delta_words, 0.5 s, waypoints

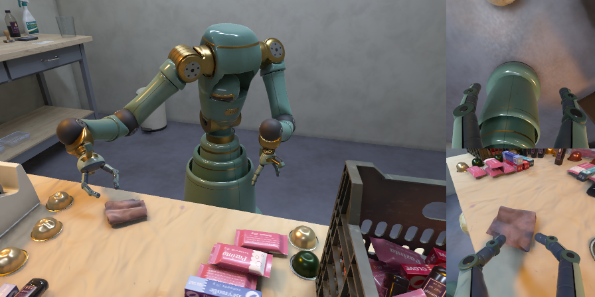R -251 381 504, 59 51 -62, -73 0 -69, 31, tips 0 -21 96, 0 21 97. L 142 522 756, 0 100 0, -86 0 -51, 83, tips 0 50 96, 0 -49 97. Camera 1165, 0 48 88, 100 -1 0

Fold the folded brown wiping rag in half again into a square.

R right 10 up 28 away 8 tipaway 16 cw 11 tipleft 12 open 1t500500500i500500500 L right 0 tipaway 0
